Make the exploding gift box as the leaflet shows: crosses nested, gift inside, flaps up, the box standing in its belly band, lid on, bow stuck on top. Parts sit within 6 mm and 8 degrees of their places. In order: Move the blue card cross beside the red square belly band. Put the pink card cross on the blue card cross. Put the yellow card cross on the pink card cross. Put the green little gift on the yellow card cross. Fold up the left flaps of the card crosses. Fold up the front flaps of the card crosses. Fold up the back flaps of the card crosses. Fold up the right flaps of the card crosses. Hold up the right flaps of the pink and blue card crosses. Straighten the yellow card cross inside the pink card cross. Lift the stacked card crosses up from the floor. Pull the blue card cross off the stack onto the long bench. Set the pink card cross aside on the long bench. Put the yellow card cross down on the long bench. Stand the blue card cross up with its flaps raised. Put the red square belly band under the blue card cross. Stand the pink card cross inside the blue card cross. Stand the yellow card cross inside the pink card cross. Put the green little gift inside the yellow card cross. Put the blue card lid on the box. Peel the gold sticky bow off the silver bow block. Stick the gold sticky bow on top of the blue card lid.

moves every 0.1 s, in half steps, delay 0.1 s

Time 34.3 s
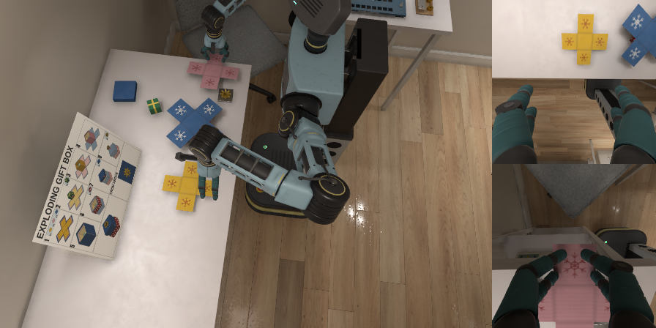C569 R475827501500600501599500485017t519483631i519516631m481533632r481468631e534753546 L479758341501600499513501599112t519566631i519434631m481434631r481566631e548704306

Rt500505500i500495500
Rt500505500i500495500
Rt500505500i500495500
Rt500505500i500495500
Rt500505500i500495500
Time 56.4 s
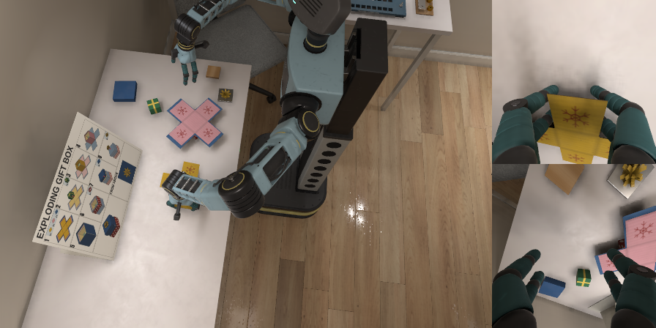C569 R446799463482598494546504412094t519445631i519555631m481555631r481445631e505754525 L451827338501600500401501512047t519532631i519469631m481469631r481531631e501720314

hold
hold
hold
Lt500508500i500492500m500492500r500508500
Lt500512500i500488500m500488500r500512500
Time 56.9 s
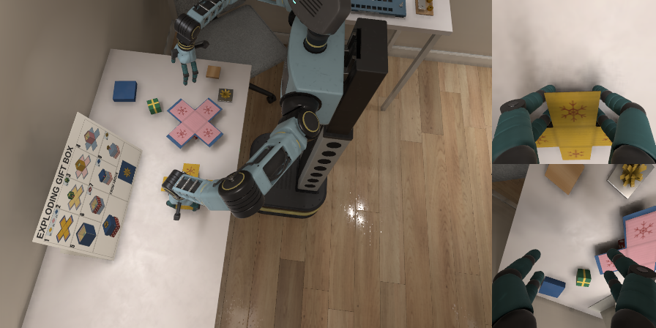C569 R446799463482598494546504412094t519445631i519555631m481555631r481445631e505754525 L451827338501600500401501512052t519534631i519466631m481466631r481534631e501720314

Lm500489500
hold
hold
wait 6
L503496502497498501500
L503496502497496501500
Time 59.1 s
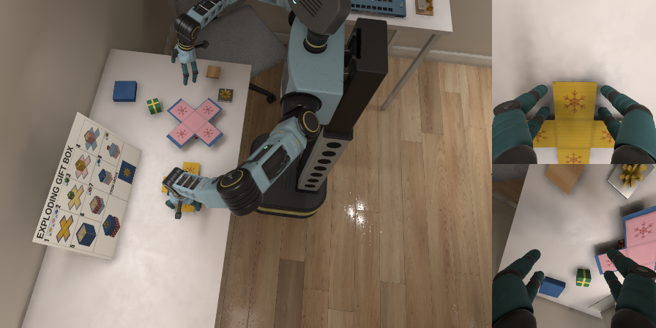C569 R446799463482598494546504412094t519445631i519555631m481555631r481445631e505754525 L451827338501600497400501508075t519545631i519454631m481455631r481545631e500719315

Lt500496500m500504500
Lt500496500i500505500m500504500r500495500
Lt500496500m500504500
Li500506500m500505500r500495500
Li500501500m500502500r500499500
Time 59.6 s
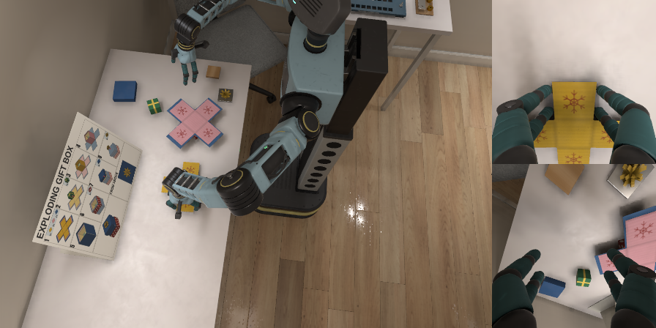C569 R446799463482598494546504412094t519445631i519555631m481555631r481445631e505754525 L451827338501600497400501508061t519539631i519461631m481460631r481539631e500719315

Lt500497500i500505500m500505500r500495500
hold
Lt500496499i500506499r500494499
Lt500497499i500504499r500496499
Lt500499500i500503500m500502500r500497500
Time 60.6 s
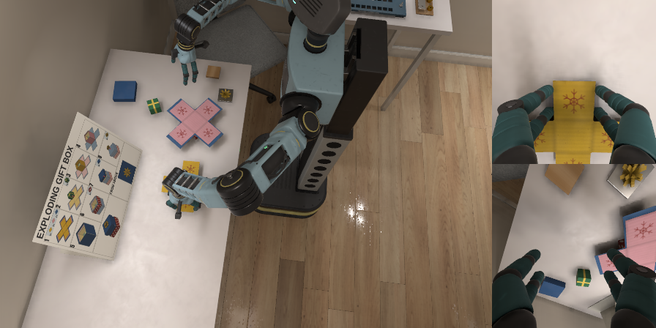C569 R446799463482598494546504412094t519445631i519555631m481555631r481445631e505754525 L451827338501600497400501508058t519537631i519463631m481462631r481538631e500719315

hold
Lr500499500
Lm500501500
Lm500502500
hold
Lr500498500
Lr500497500
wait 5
Lr500497500
hold
hold
hold
Lm500502500
hold
hold
hold
hold
L503494502
L503488502
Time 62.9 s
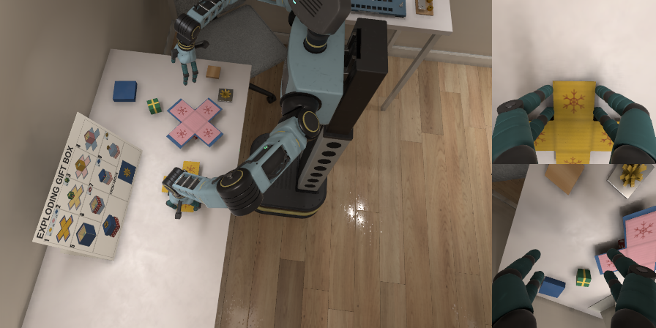C569 R446799463482598494546504412094t519445631i519555631m481555631r481445631e505754525 L451827338501600497400501508059t519538631i519463631m481462631r481538631e500719315

L504480505
L504476505
L503472507
L502470504
L501470506
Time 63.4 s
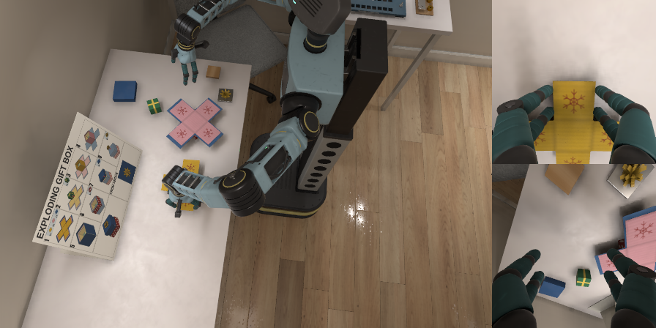C569 R446799463482598494546504412094t519445631i519555631m481555631r481445631e505754525 L451824338501600497400501508059t519537631i519463631m481462631r481538631e502717314

L501470506
L501472506
L502474504
L502480504
L502486504
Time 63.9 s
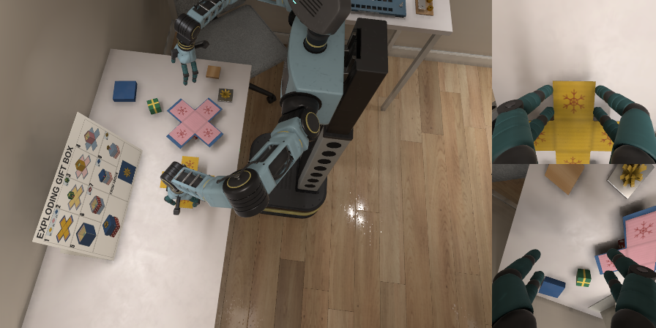C569 R446799463482598494546504412094t519445631i519555631m481555631r481445631e505754525 L451818339501600497400501508059t519537631i519463631m481462631r481538631e504715313

L501492503
hold
L502496501
hold
hold
hold
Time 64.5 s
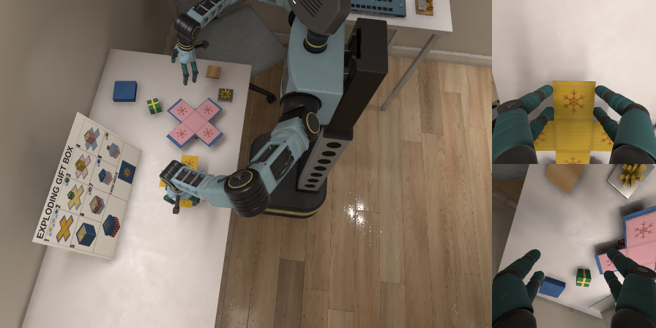C569 R446799463482598494546504412094t519445631i519555631m481555631r481445631e505754525 L451816339501600497400501508059t519537631i519463631m481462631r481538631e505714313

L502498511500502500500
L501498520500506500500
L500498536499510502500
L498498547497512501500
L495498554497514501500
L495496559497516501500
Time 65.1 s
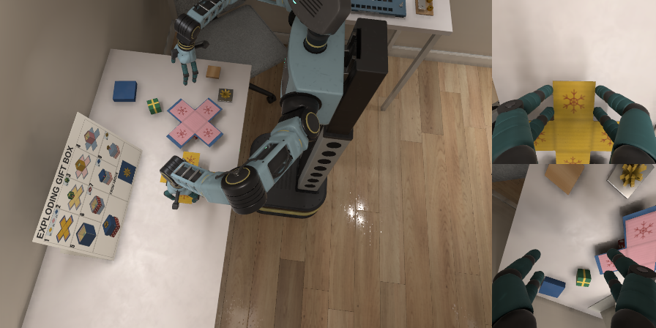C569 R446799463482598494546504412094t519445631i519555631m481555631r481445631e505754525 L451816344500600497401501513059t519537631i519463631m481462631r481538631e502713315

L496494557499516502500
L496494557498516503500
L497494555498516503500
L499496557499516502500
L499496557499516502500
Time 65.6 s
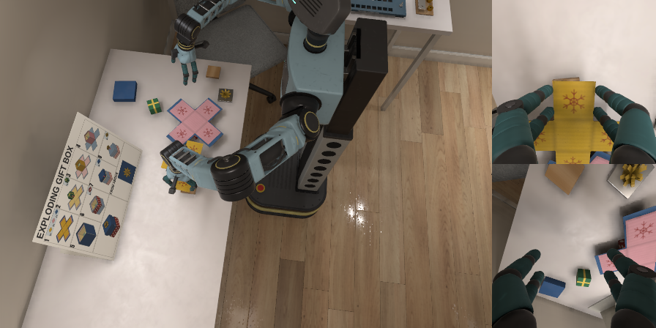C569 R446799463482598494546504412094t519445631i519555631m481555631r481445631e505754525 L449816355499600494403500524059t519537631i519463631m481462631r481538631e496711322

L498496558499516502500
L498496558499516502500
L498496558497516501500
L499496557497516501500e474502536
L499496557499516502500e477512528
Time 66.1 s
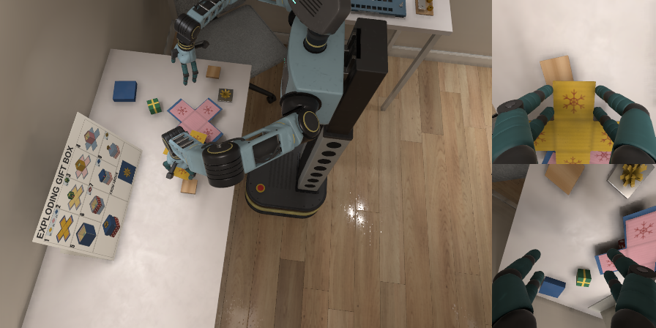C569 R446799463482598494546504412094t519445631i519555631m481555631r481445631e505754525 L448815367497600493406500535059t519537631i519463631m481462631r481538631e490709330

L499496557499516502500e479518522
L499496557499516502500
L499496557499516502500
L498498558499516502500
L498498558499516502500e477514535
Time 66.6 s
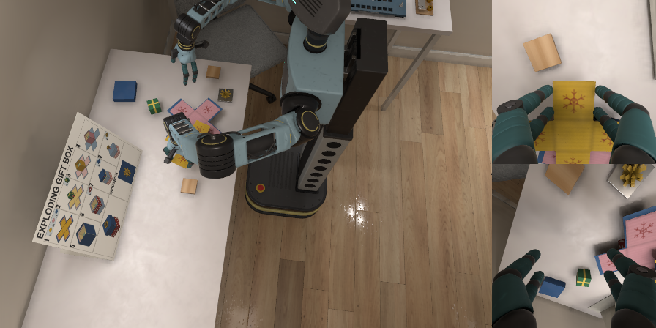C569 R446799463482598494546504412094t519445631i519555631m481555631r481445631e505754525 L447815379496600492411500545059t519537631i519463631m481462631r481537631e485711336

L496498557499516502500e479526525
L497496548499514502500e484528513
L499496531
hold
hold
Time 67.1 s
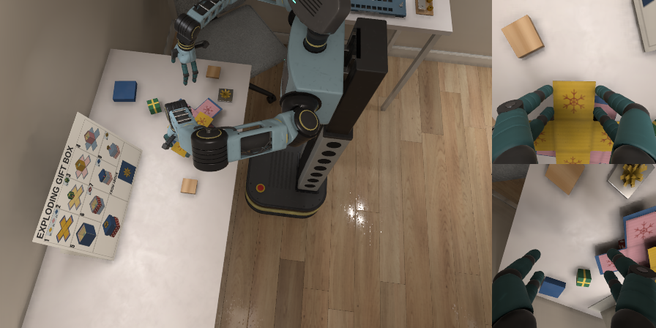C569 R446799463482598494546504412094t519445631i519555631m481555631r481445631e505754525 L446814389494599491416500554059t519537631i519463631m481462631r481537631e482714341

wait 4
L503500499
hold
hold
hold
Re498504499 Le501506498
R503498499e497508498 Le502510497
Re496514499 Le506514494
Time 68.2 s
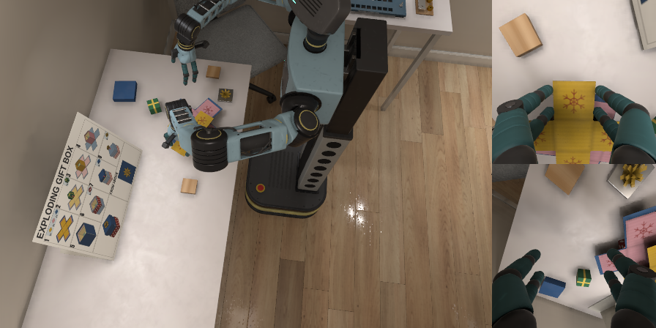C569 R446799463482598494546504412094t519445631i519555631m481555631r481445631e505754525 L446814390494599491416500554059t519537631i519463631m481462631r481537631e482715341

R502496501e494518498 Le507516493
Re494522498 L502496501e510520492
Re492526497 Le511524490
Re492528497 Le511528490
Re491530496 Le511530490
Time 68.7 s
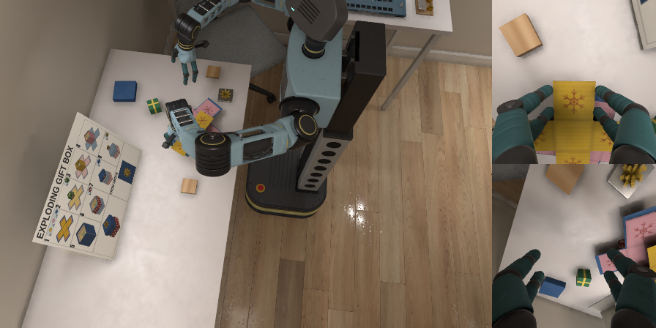C569 R446799463482598494546504411094t519445631i519555631m481555631r481445631e505757525 L446814390494599491416500554059t519537631i519463631m481462631r481537631e484718339

Re491530496 Le513532492
Re490532493 Le514534490
Re490532493 Le513534492
Re490530493 Le512534493
Re490530493 L501500498e513534494
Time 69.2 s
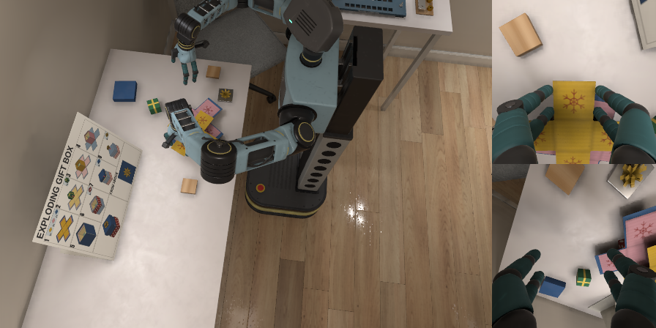C569 R446799463481598494546504412094t519445631i519555631m481555631r481445631e503764524 L446814390494599491416500554059t519537631i519463631m481462631r481537631e487724337

Re490530493 Le513536494
Re491528492 Le511534495
R503500499e493524493 Le509530497
Re494518494 L502500501e506524499
R503502499
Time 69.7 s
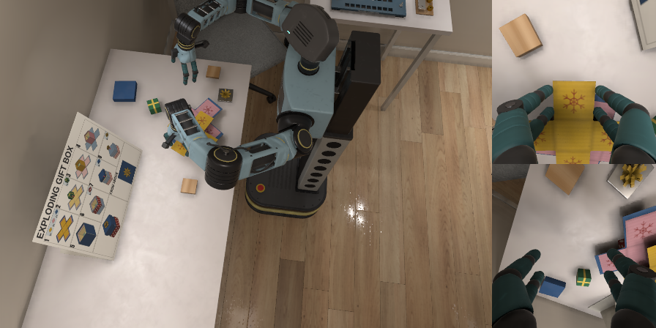C569 R446799463482598494546504411094t519445631i519555631m481555631r481445631e501769523 L446814390494599491416500554059t519537631i519463631m481462631r481537631e490731335

Re498508496 L502500501e502512501
hold
hold
hold
hold
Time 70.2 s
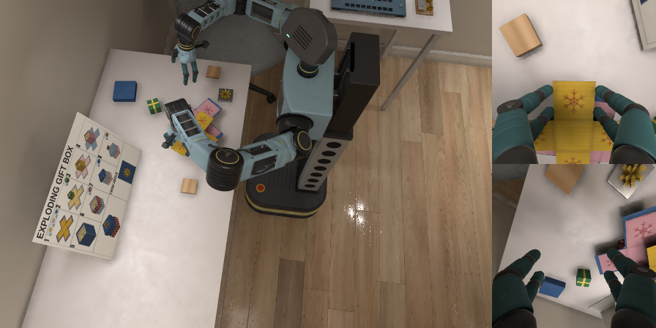C569 R446799463482598494546504412094t519445631i519555631m481555631r481445631e501771523 L446814390494599491416500554059t519537631i519463631m481462631r481537631e490733335

B501497500
B506489500
B510480500
B511478500
B506486500
